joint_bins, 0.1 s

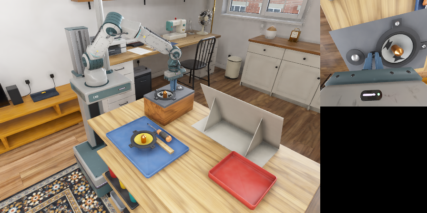R joints 1 45 50 94 -38 59 -116, 519 318 159, 0 0 -100, -5 -100 0, 8. Torso joints 554. Base. Camera 1314 -454 718, -65 54 -53, 64 77 0

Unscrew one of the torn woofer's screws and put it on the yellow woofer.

131 132 135 127 122 132 96 13 128 128 128 128
